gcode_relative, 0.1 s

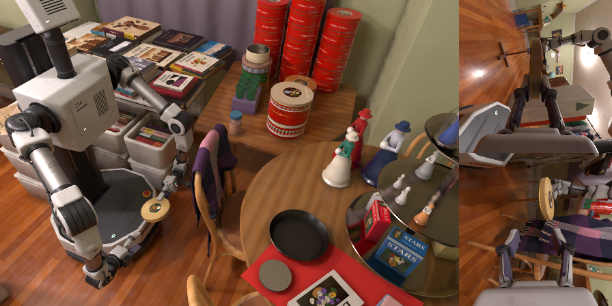R 420 -240 501, 4 95 -31, 1 31 95, 60. L 393 -2 490, 8 -100 2, -21 0 98, 17. Camera 1000 -760 1671, -25 69 -68, 93 37 4

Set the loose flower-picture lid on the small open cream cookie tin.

T1 G91 G1 X-0.1 Y0.0 Z10.2
T2 G91 G1 X0.2 Y0.0 Z9.8 A0.0 B0.0 C0.0 S0.1
